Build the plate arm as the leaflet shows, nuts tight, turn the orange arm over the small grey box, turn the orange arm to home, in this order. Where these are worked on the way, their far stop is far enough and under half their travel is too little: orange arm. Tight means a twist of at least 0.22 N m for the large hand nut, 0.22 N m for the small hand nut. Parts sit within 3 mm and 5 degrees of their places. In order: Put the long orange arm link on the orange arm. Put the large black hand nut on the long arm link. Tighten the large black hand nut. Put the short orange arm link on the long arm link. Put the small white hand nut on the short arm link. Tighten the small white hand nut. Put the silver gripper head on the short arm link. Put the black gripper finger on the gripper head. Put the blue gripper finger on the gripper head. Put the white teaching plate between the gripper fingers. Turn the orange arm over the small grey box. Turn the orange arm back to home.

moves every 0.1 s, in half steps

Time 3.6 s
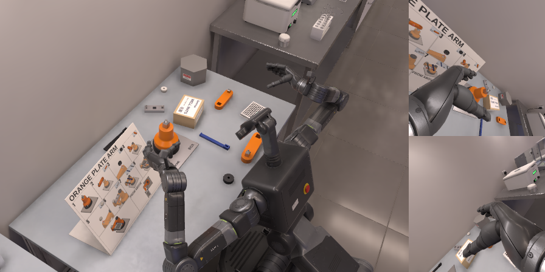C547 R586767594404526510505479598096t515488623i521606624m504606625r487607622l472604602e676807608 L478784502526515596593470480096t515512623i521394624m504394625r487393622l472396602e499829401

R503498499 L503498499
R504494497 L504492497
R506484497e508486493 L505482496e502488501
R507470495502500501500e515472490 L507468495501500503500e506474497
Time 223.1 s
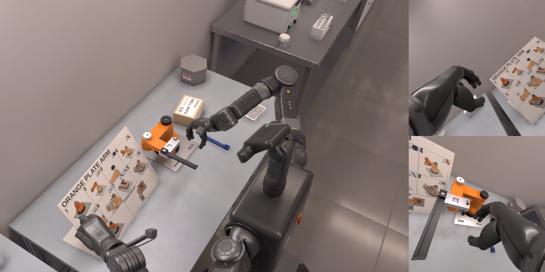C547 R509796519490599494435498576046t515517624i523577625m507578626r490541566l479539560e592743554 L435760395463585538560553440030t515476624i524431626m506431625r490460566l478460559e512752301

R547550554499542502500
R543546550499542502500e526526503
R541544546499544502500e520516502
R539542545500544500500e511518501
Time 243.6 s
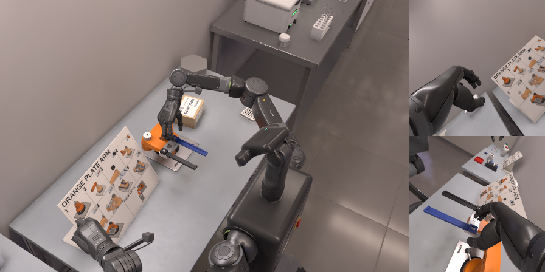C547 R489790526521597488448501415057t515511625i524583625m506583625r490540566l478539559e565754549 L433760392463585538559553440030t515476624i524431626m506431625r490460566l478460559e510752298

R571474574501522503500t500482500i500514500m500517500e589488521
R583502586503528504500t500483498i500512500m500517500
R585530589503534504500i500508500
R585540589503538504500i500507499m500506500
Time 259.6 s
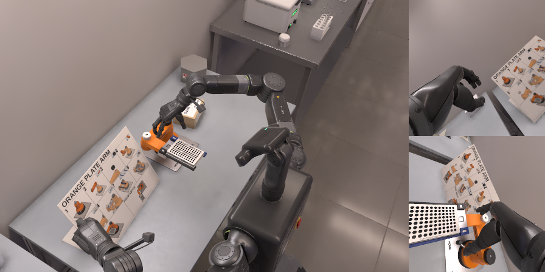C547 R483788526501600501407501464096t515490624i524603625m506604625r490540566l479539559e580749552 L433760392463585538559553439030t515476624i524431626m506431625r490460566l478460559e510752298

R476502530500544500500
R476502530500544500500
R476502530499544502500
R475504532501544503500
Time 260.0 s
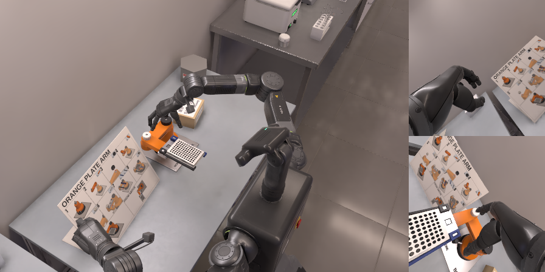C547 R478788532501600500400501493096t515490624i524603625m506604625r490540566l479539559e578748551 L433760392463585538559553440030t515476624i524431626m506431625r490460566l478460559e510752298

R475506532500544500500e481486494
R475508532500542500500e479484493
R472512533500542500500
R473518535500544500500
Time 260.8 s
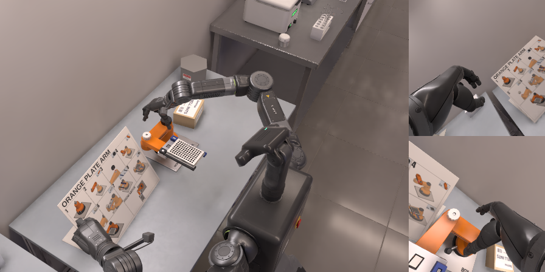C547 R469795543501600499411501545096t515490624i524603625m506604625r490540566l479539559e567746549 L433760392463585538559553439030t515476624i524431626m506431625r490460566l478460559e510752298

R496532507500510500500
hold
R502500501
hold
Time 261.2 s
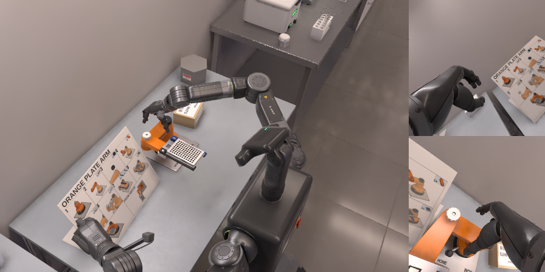C547 R468801545501600499414501551096t515490624i524603625m506604625r490540566l479539559e566748549 L433760392463585538559553439030t515476624i524431626m506431625r490460566l478460559e510752298

hold
hold
Rt500504501i500498500m500498500
Rt500510501i500493500m500492500
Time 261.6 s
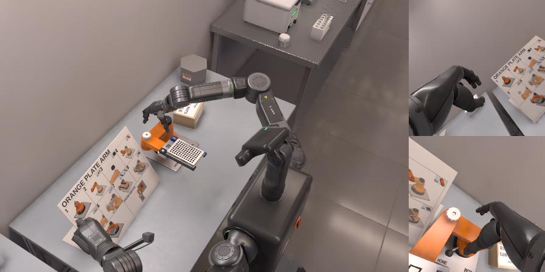C547 R468801545501600499414501551094t515493624i524600626m506602625r490540566l479539559e566748549 L433760392463585538559553439030t515476624i524431626m506431625r490460566l478460559e510752298

R502500501t500511501i500491500m500488500
Rt500503500i500492499m500495500
Rt500502499i500498499m500495500
Ri500499500
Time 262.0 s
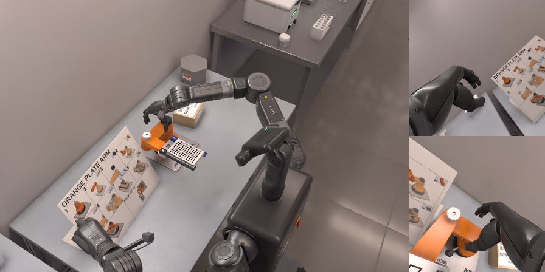C547 R468801545501600499414501551077t515501625i524592625m506593625r490540566l479539559e566748549 L433760392463585538559553439030t515476624i524431626m506431625r490460566l478460559e510752298

Rt500500499m500500499
Rt500504501i500497501m500497500
Rt500501500i500499500m500499500
hold
R500502500i500501499m500501500
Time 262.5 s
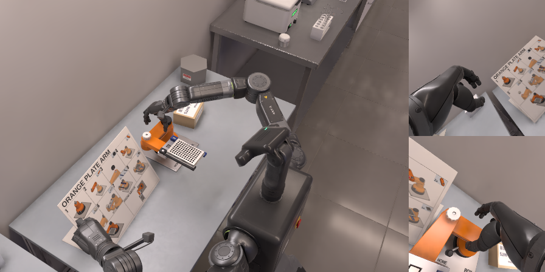C547 R468801545501600499414501551073t515503624i524590626m506590625r490540566l479539559e566748549 L433760392463585538559553439030t515476624i524431626m506431625r490460566l478460559e510752298

R502516501
R502532501502500501500e497508501
R501544503e499510502
R501548503
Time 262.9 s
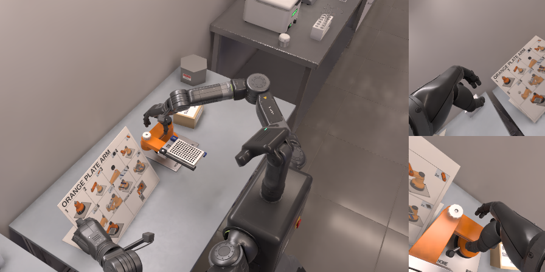C547 R468806545500600500414500551074t515502624i524591625m506591625r490540566l479539559e566749549 L433760392463585538559553439030t515476624i524431626m506431625r490460566l478460559e510752298

R502542501
R502534501
R502516501
R502508501
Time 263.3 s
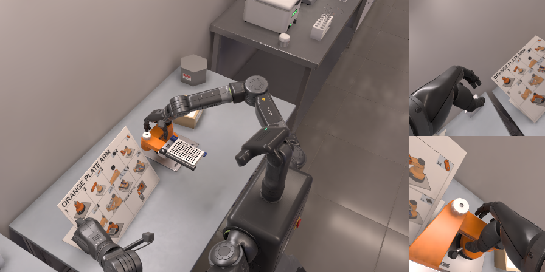C547 R468812545500600500414500551074t515502624i524591625m506591625r490540566l479539559e566752549 L433760392463585538559553439030t515476624i524431626m506431625r490460566l478460559e510752298

hold
hold
hold
Rt500506500i500494500m500495500
hold
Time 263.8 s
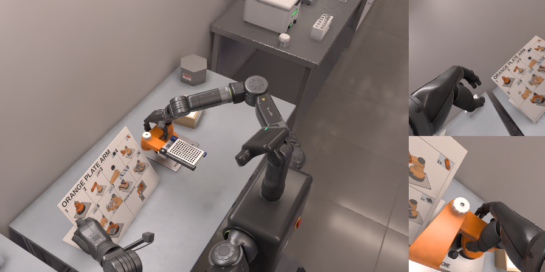C547 R468813545500600500414500551071t515504624i524589625m506590625r490540566l479539559e566752549 L433760392463585538559553439030t515476624i524431626m506431625r490460566l478460559e510752298

Rt500506500i500494500m500495500
Rt500505500i500494500m500495500
Rt500505500i500494500m500495500
Rt500505500i500495500m500495500
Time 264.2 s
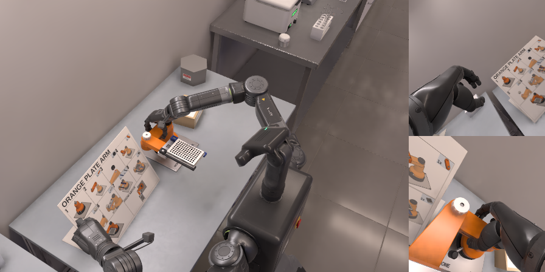C547 R468813545500600500414500551055t515512624i524581625m506582625r490540566l479539559e566752549 L433760392463585538559553439030t515476624i524431626m506431625r490460566l478460559e510752298

Rt500504500i500499500m500495500
Rt500504500m500495500
R502498501i500498500m500498500
Rt501515498i499492499m500494498r500500498l500500498
Rt502525495i499486498m500488497r500500497
Rt502528494i499485498m500486496r500500497l500500497
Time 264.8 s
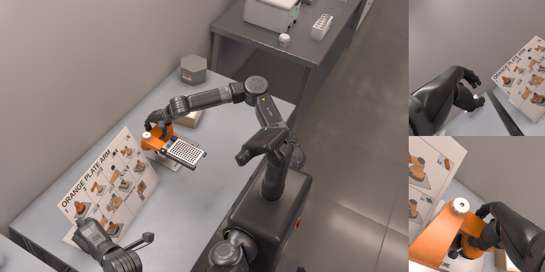C547 R468813545500600500414500551049t515515624i524579625m506579625r490540564l479539558e566752549 L433760392463585538559553439030t515476624i524431626m506431625r490460566l478460559e510752298

Rt502529494i499484498m500485497r500500497
Rr500500497l501501498
Rt502529493m499485496r500500497l501501498
Rr500500497l500501498
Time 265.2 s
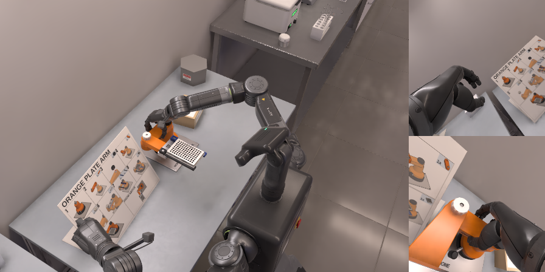C547 R468813545500600500414500551048t515515624i524579625m506579625r490540560l479541554e566752549 L433760392463585538559553439030t515476624i524431626m506431625r490460566l478460559e510752298

hold
Rr500501497l500500498
hold
Rl500501498
R503498499
Rr500501499
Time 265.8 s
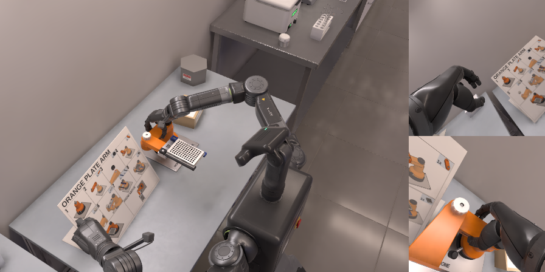C547 R468813545500600500414500551048t515516624i524579625m506579625r490541557l478542551e566752549 L433760392463585538559553439030t515476624i524431626m506431625r490460566l478460559e510752298

hold
hold
R505498498500496500500
R508498498500490500500
R512498495500484500500
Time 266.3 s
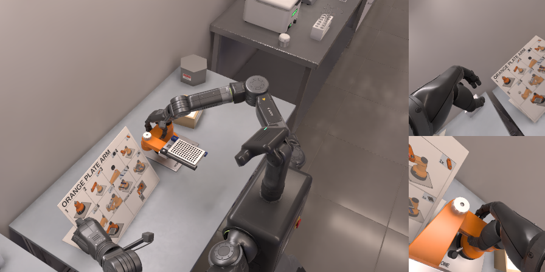C547 R468813544500600500412500547048t516516624i524579625m506579625r490542556l478542551e566752550 L433760392463585538559553439030t515476624i524431626m506431625r490460566l478460559e510752298

R515498494500480500500
R518498492500474500500
R521498491500470500500
R525498491500464500500
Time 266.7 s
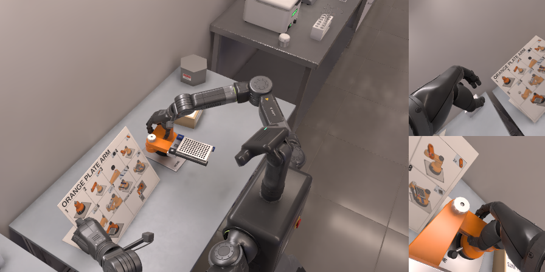C547 R471813543500600500405500532048t516516624i524579625m506579625r490542556l478542551e570753551 L433760392463585538559553439030t515476624i524431626m506431625r490460566l478460559e510752298

R527498492500460500500
R530498496500458500500e535506508
R530498496498458499500e531504506
R531498499498458499500e531510506
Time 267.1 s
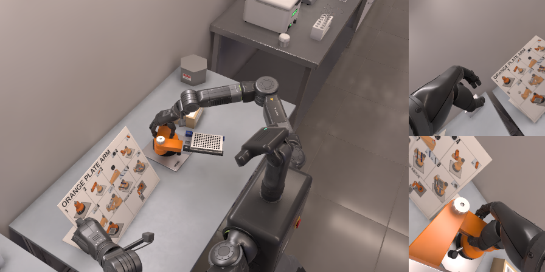C547 R476813542501600500400501505048t515516624i524579625m506579625r490542556l478542551e576755552 L433760392463585538559553439030t515476624i524431626m506431625r490460566l478460559e510752298

R530498501500456500500e525510505
R530498503500456500500
R529498505500458500500
R528498507498458499500
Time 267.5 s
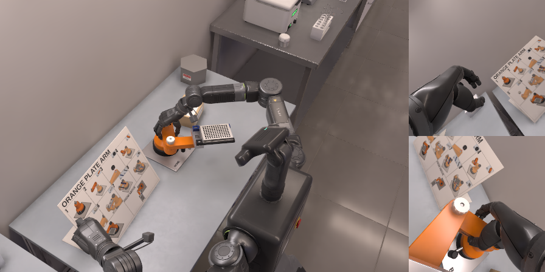C547 R481813543500600501403500477048t515516624i524579625m506579625r490542556l478542551e581757553 L433760392463585538559553439030t515476624i524431626m506431625r490460566l478460559e510752298

R527498509500458500500
R526498510500458500500
R525498512500458500500
R524498514500458500500
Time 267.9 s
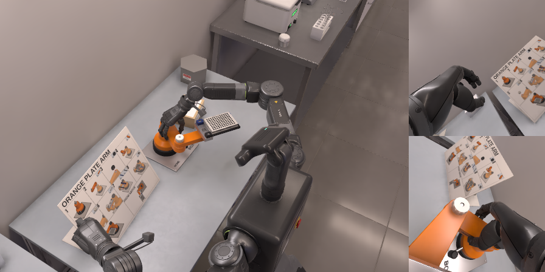C547 R485813544500600500411500454048t515516624i524579625m506579625r490542556l478542551e582760553 L433760392463585538559553439030t515476624i524431626m506431625r490460566l478460559e510752298

R525498516500456500500
R522498517500458500500
R522498517500460500500
R518498517500464500500e480500498
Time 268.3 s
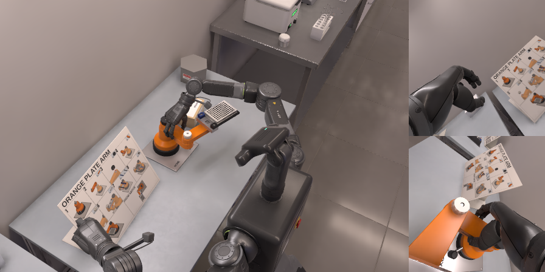C547 R490813547499600500430500429048t515516624i524579625m506579625r490542556l478542551e580763553 L433760392463585538559553439030t515476624i524431626m506431625r490460566l478460559e510752298

R516498516501466498500
R513498514501472498500
R509498512500478500500
R508498509500484500500
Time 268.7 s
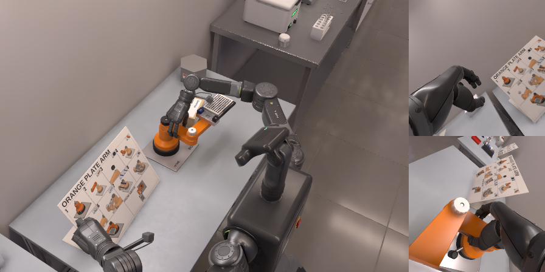C547 R492813550500600500443500418048t515516624i524579625m506579625r490542556l478542551e577763553 L433760392463585538559553439030t515476624i524431626m506431625r490460566l478460559e510752298

R507498508500488500500
R506498506500490500500
R504498505500490500500
R504498505500490500500
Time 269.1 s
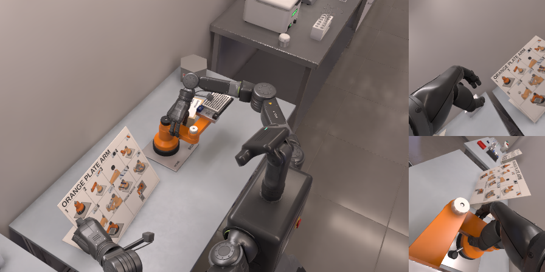C547 R492813551500600500450500414048t515516624i524579625m506579625r490542556l478542551e575763553 L433760392463585538559553439030t515476624i524431626m506431625r490460566l478460559e510752298

R504498505501490498500
R504498505
Rt500528493i499483497r499501500
hold
hold
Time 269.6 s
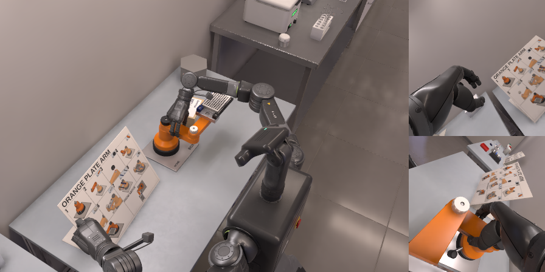C547 R492813551500600500452500412048t516516624i524580625m506579625r490542556l478542551e574763552 L433760392463585538559553440030t515476624i524431626m506431625r490460566l478460559e510752298

R502498501500506500500
R500498496500514500500
R498498492500522500500
R493498487500526500500
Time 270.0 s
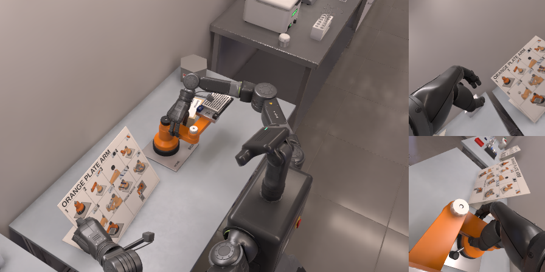C547 R492813551501600500444501417048t513515624i524578625m506579625r489543556l478542551e576763553 L434760392463585538559553439030t515476624i524431626m506431625r490460566l478460559e510752298

R487498481499532502500e523490504
R482498479501536503500
R480498479502540501500t506530494i498487498m500487497
R477498480500542500500
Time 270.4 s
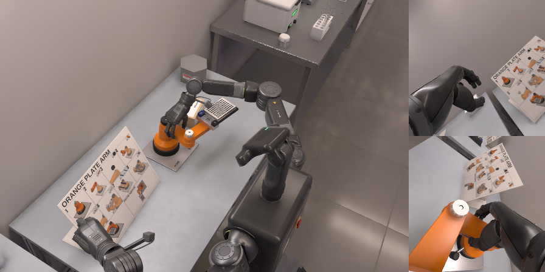C547 R489813547500600501426501433048t513514624i524577625m507578625r489543556l478542551e580762553 L434760392463585538559553439030t515476624i524431626m506431625r490460566l478460559e510752298

R478498483500542500500
R478498485499542502500t505531493
R477498487499542502500
R476498489499542502500
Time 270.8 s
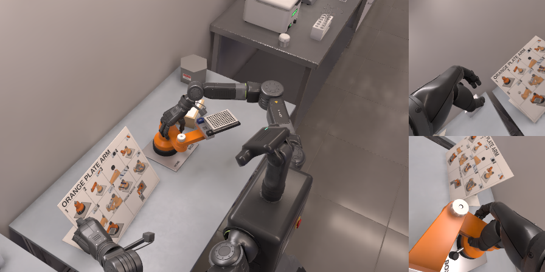C547 R485813544500600500410500456048t514514624i524577625m507578625r489543556l478542551e582760553 L434760392463585538559553439030t515476624i524431626m506431625r490460566l478460559e510752298

R474498490500542500500
R473498491500544500500e492478498
R473498494500544500500
R475498495500542500500
